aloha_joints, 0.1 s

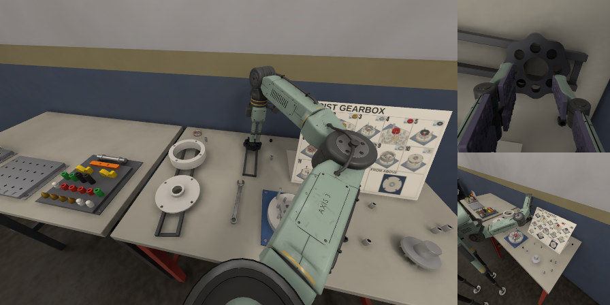R joints 35 102 -82 73 100 -101 -62, 824 23 74, -1 0 -100, 98 21 -1, 40. Torso joints 610. Base. Head 12 42. Camera 238 18 486, 73 15 -67, 21 -98 0
[0.616, 1.780, -1.437, 1.277, 1.743, -1.767, -1.087, 0.33, 0.610, 0.000, 0.000, 0.000, 0.210, 0.735]

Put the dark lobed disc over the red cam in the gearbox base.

[0.615, 1.778, -1.436, 1.275, 1.734, -1.759, -1.095, 0.33, 0.610, 0.000, 0.000, 0.000, 0.212, 0.735]
